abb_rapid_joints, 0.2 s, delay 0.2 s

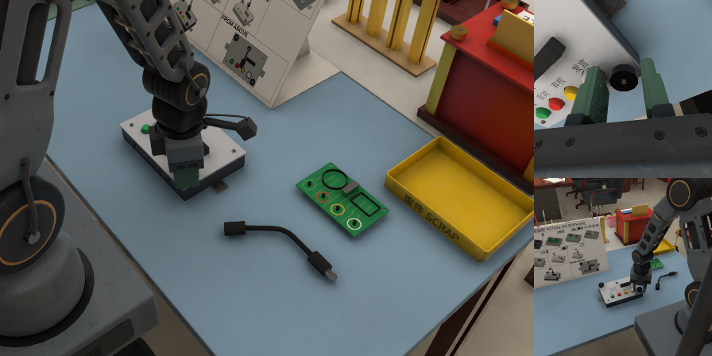R joints -16 22 137 0 21 43, 353 82 57, 0 0 -100, -46 -89 0, 36. Torso joints 505. Base. Camera 10 -482 787, 45 48 -75, 76 -65 4
MoveAbsJ [-15.6,21.7,137.1,0.3,21.1,42.8], vmax, fine, tool0;
g_MoveTo 35.7;
Set_torso [505.0];
Set_base [0.0,0.0,0.0];

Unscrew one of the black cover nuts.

MoveAbsJ [-15.6,21.8,137.1,0.2,21.0,93.9], vmax, fine, tool0;
Set_base [0.2,0.0,0.0];
